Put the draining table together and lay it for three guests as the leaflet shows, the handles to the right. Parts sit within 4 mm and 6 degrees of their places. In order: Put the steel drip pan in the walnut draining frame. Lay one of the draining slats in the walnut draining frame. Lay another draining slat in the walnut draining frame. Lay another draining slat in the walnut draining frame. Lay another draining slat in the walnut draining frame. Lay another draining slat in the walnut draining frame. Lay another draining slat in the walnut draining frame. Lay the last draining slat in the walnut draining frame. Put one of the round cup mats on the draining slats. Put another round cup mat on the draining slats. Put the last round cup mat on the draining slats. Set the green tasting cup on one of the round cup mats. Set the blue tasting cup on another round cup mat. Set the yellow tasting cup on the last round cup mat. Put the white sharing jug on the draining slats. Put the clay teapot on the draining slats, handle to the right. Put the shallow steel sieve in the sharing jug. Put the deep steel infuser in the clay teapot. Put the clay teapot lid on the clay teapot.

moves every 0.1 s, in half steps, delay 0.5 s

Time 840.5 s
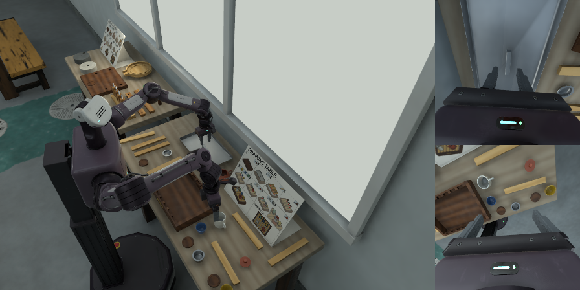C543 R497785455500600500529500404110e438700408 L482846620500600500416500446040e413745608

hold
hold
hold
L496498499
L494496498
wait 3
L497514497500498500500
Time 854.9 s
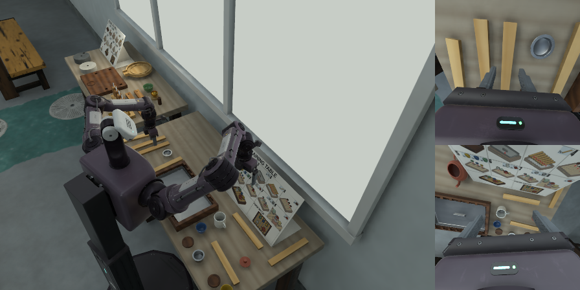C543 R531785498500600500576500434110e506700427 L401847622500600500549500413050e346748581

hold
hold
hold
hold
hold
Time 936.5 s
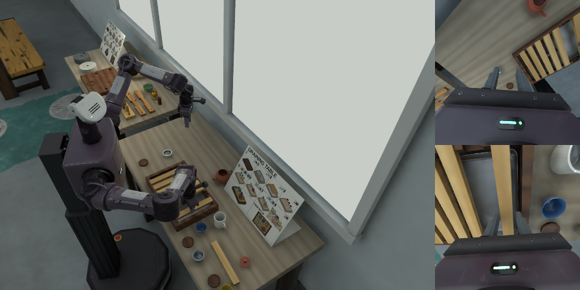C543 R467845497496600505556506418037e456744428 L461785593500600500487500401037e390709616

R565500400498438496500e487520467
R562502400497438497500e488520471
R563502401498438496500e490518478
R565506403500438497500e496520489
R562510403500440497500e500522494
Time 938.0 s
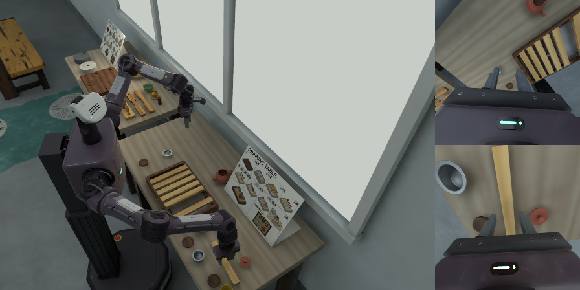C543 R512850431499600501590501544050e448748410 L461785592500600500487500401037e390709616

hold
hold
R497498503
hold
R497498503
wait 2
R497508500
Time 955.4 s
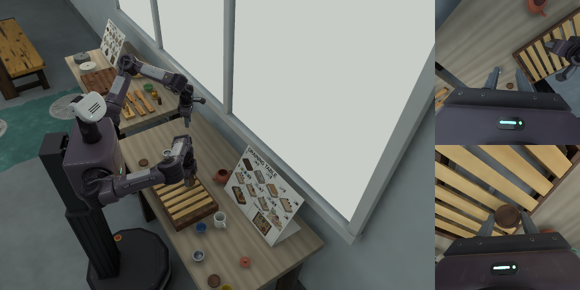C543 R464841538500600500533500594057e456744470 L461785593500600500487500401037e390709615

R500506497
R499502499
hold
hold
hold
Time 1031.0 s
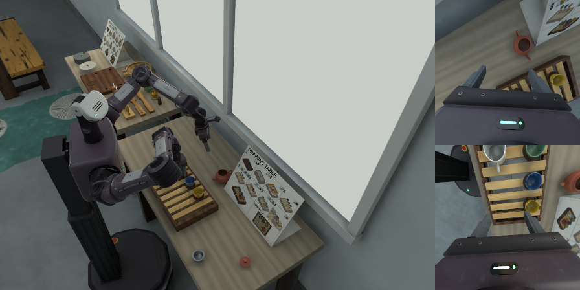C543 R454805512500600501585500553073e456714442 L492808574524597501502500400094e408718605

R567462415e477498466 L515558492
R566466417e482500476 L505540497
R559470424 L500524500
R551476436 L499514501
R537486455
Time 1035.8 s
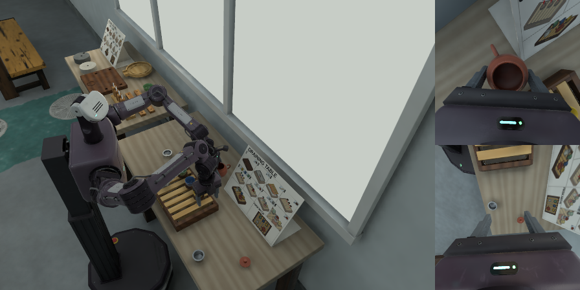C543 R492785465500600500585500553073e439709412 L505839555535594497489501401085e424738595

L413502417499566501500
L413506417499566501500
L413514420500566500500
L422520428500558500500
L434526442500548500500
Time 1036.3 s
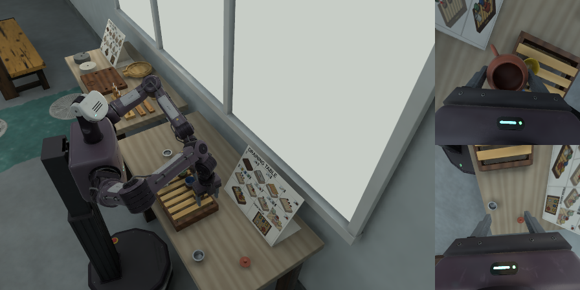C543 R492785465500600500585500553073e439709413 L482826531526594477432501426085e419728597

L454528462499534501500
L473528479499518501500
L488520492500508500500
L494512500
L497504503
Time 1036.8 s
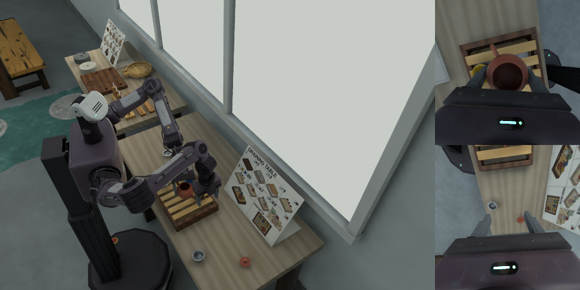C543 R492785465500600500585500553073e439709413 L460830509508594467402501479085e423726589

hold
hold
L499508501500502500500
L499518501500504500500e506508490
L499522501e507508493
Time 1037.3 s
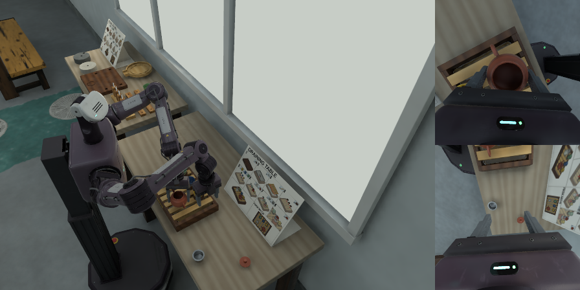C543 R492785465500600500585500553073e439709413 L453836502502594466400500497085e426730584

L499518501499502499500
L499512501
L497506500
L497502500
hold
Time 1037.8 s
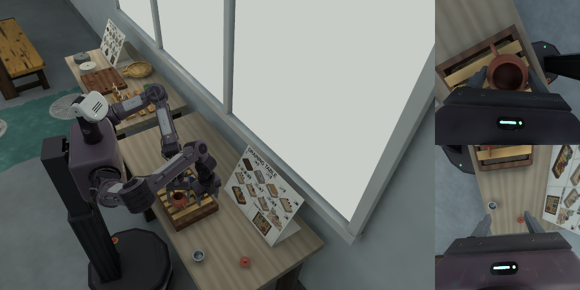C543 R492785465500600500585500553073e439709413 L453839503501594466400500498085e427731583

hold
hold
hold
L499500501
L499504501500498500515
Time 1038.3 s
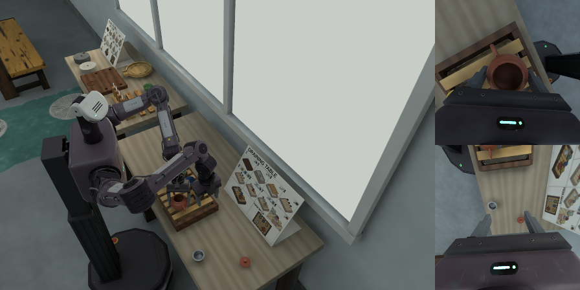C543 R492785465500600500585500553073e439709413 L453843503501594466400501499085e428733583

hold
hold
hold
hold
hold
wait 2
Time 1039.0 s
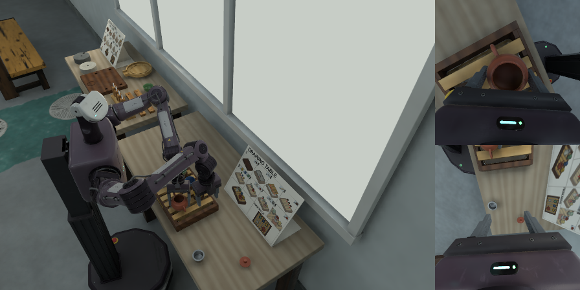C543 R492785465500600500585500553073e439709413 L454843503501594466400500498085e428733583

L499476501
L497452500
R496498502 L497436500
L495436506501500501480
L491450532503496500500
L482470562506494500500
L474486592507490501500
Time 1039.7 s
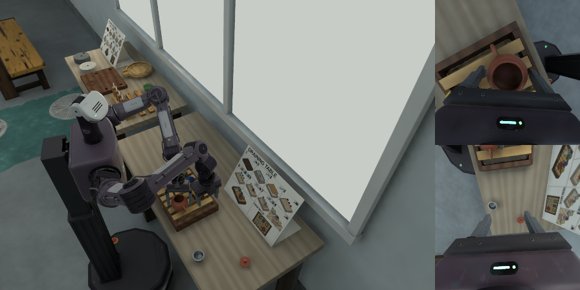C543 R492785465500600500585500553073e439709413 L454842503501594466400500498100e428732583

L466494614510488501500e449476564
L463498623511486502500e441476563
L465500621511486502500e439488566
L463500620511486502500e435514576
L465500621511486502500e429536584
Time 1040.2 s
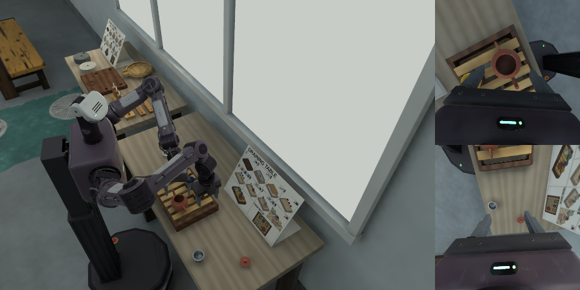C543 R492785465500600500585500553073e439709413 L452828509502595468400501495093e421723590

L465504624513486503500e423550581
L465506624513486503500e419554570
L463508623513486503500e416556562
L465512621513486503500e415554550
L462518621512486505500
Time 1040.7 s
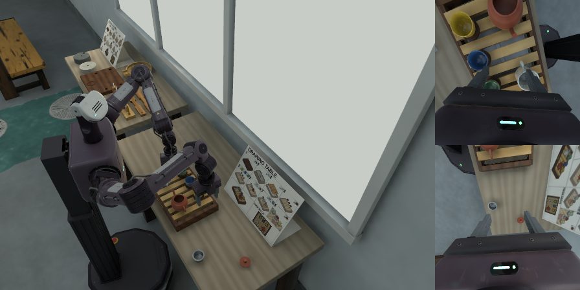C543 R492785465500600500585500553073e439709413 L443827541505597478402501482080e403720610

L463524620512486505500
L467534618512488505500
L470546609512488505500
L473558591510490504500e468538506
L479566569509492502500e482540505
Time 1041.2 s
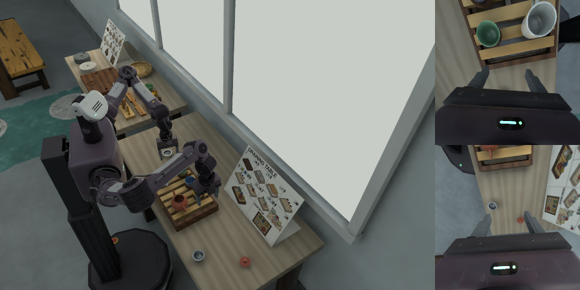C543 R492785466500600500585500553073e439709413 L434828572504599487404501471080e379734630

L487558542506494502500e500532503
L493542517e507518501
L498526506e507512501
L499514501
L497506500
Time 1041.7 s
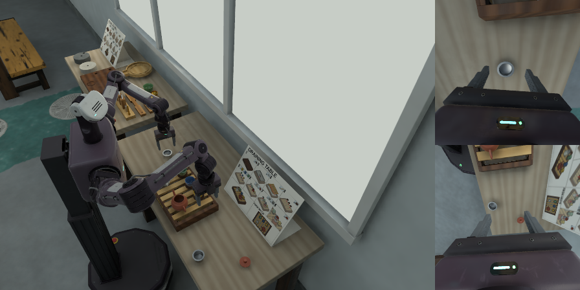C543 R492785466500600500585500553073e439709413 L425840604501600497409500459080e361745634

hold
hold
hold
hold
hold
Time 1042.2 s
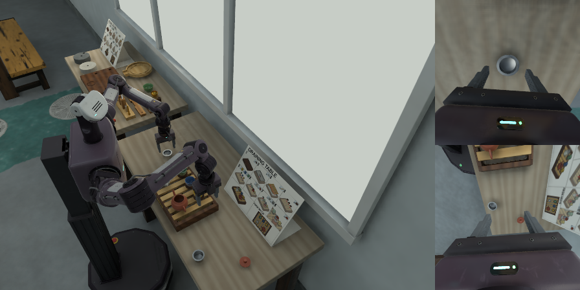C543 R492785466500600500585500553073e439709413 L423851611500600500410500457080e360751635

L500498494
hold
L500498497
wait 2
L497508500
L497520500
L497526500e510512501
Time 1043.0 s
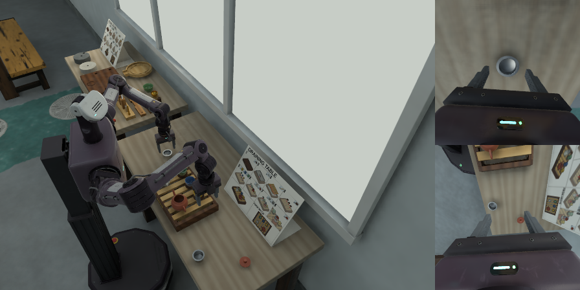C543 R492785466500600500585500553073e439709413 L423851610500600500410500457080e361751635

L499526499e510512501
L499520499e509510502
L499512499e507506501
L499506499e507502501
L499502499
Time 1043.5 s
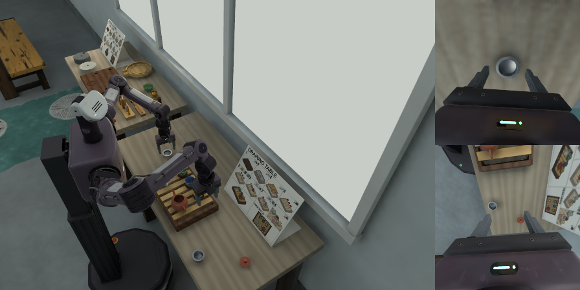C543 R492785466500600500585500553073e439709413 L423854610500600500410500457080e362751635

hold
hold
L499498499500500500473
hold
hold
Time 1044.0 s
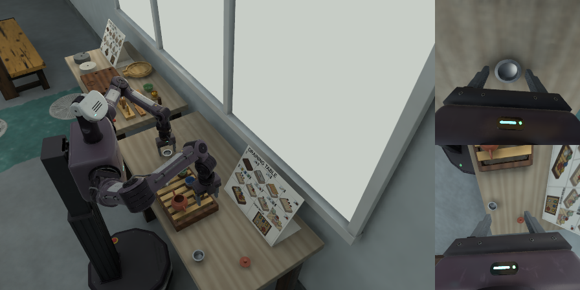C543 R492785466500600500585500553073e439709413 L423858610500600500410500457080e363753635

hold
hold
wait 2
L499498499501500499493
L499498499501500499504
hold
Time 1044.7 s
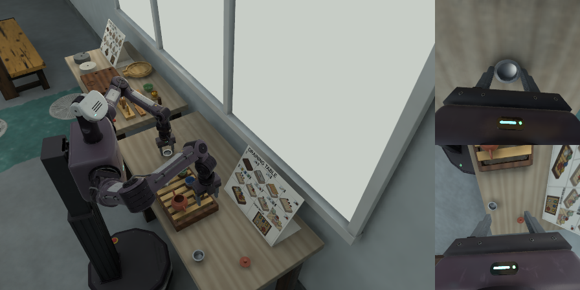C543 R492785466500600500585500553073e439709413 L423859610500600500410500457059e363753635

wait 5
L499476499
L498448496
L499416486
L500396473
L501394450
L504402429e535460496
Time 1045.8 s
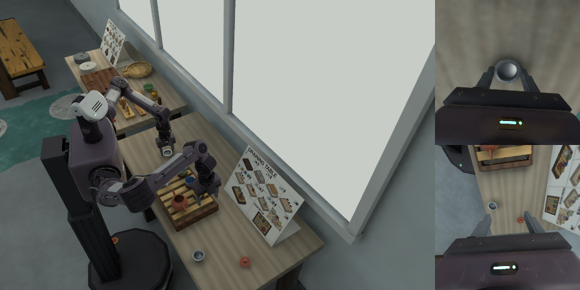C543 R492785466500600500585500553073e439709413 L423859610500600500410500457058e363753635

L507422407e562438491
L508444392e581422481
L506468382e596430470
L505484376499500501500e607448461
L508494373e616464451
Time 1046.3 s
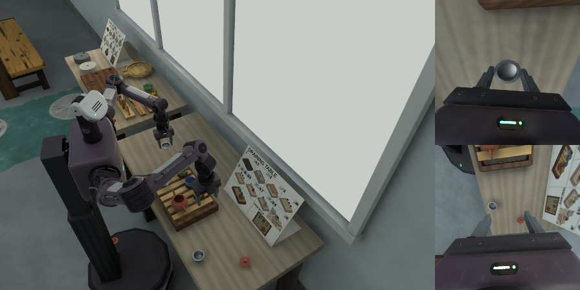C543 R492785466500600500585500553073e439709413 L423836604501600500410501457058e359750635

L508500376e617474438
L507504383e608484433
L504506396e591492434
L502506422e566498444
L503506449
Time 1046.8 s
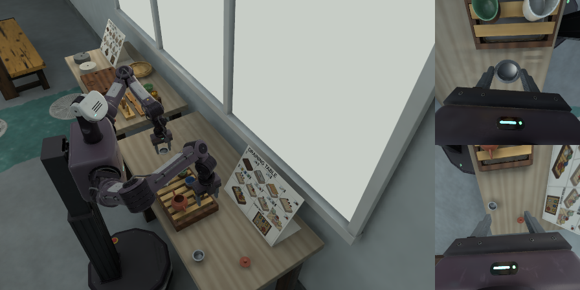C543 R492785466500600500585500553073e439709413 L426823575500600501410501456058e381733628

L500506473
L498508487
hold
hold
hold
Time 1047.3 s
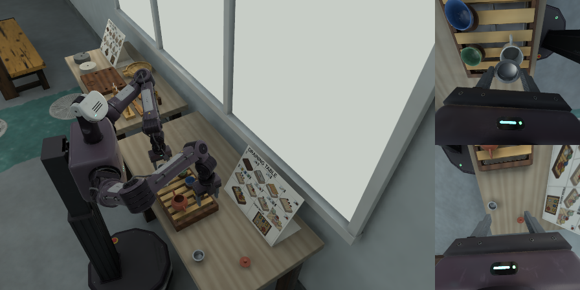C543 R492785465500600500585500553073e439709413 L428824546500600501410500457058e408728611

hold
hold
L497500503
hold
hold
hold
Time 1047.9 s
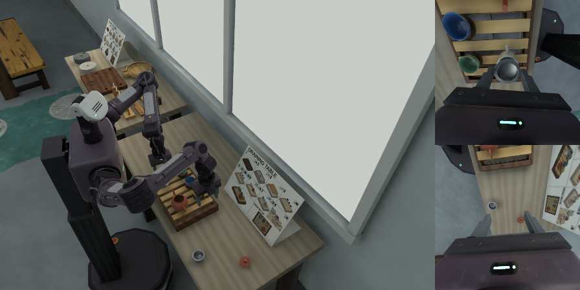C543 R492785465500600500585500553073e439709413 L429825542500600500410500457058e411729608

L496500502
L497504500
L497506500
L497508500
L497510500
L497512500
L497510500
L497510500
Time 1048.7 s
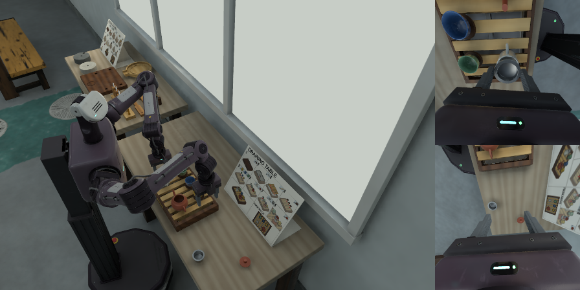C543 R492785465500600500585500553073e439709413 L429826542500600500410500457058e411729608

L499510501
L499510501
L497510500
L496508502
L497504500
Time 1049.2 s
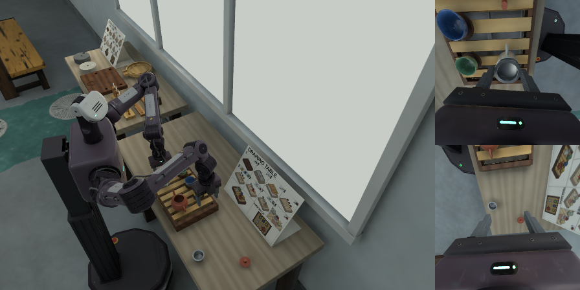C543 R492785465500600500585500553073e439709413 L428829542500600500410500456058e412731608

L497498500
hold
L499500501
hold
hold
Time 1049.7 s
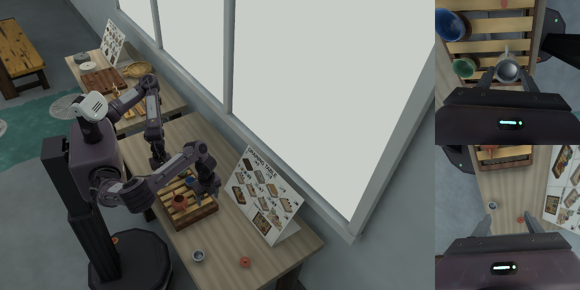C543 R492785465500600500585500553073e439709413 L428832542500600500410500457058e413732607

hold
L497498500500500500515
hold
hold
hold
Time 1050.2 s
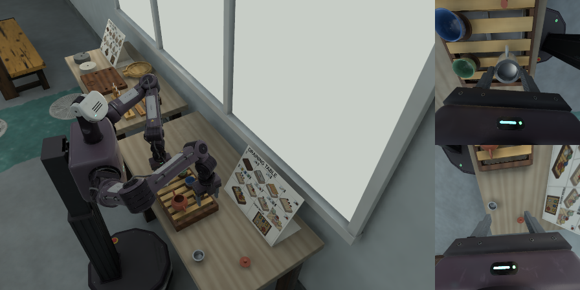C543 R492785465500600500585500553073e439709413 L429832542500600500410500457058e413733607

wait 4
R491512489500498500500 L499476504
R486532477500496500500 L501452511
R481556461500494500500 L506428529e453454525
R476578452500492500500 L513412549e430434531
R474590451500490500500 L518410567e413430529
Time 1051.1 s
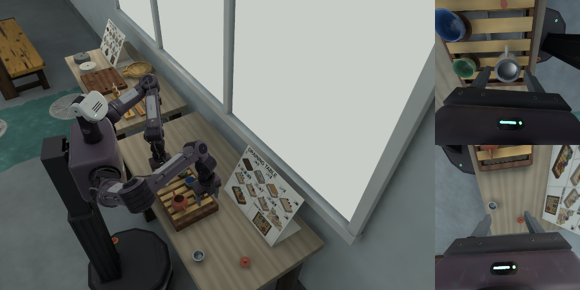C543 R492785465500600500585500553073e439709413 L428832542500600500410500457073e414732607

R474596451500490500505 L523418582e411448531
R476598452499492499500e493570456 L528428592e418462523
R479600455500492497500e494588455 L530436599e429472517
R479600457500492500500e492592461 L530442602e443478511
R481598461500494500500e490580472 L532448606e453476501
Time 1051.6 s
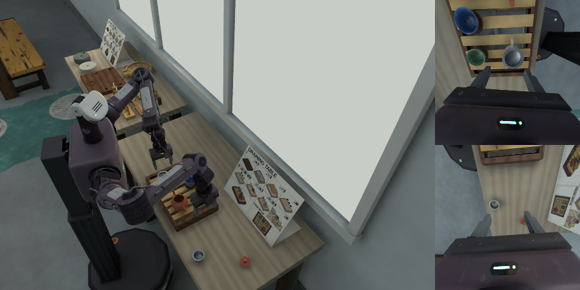C543 R489797457500600500583500556073e438716404 L431817548500600500410500457073e403722612

R484590470499496499500e492560482 L533452607e467482498
R489578479e497542492 L532454609e481490497
R494556489501498499500e501526499 L527462599e496492496
R496536496e504516501 L524472585e505492494
R499522499e504512501 L517482563
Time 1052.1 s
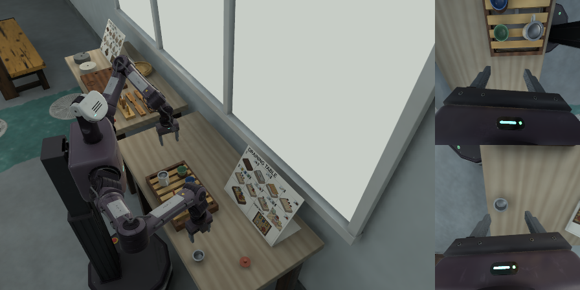C543 R484822446500600500578500563076e435737392 L437799571500600500410500457073e380712619

R497512500 L511492539
R497504500 L504496520
hold
hold
hold
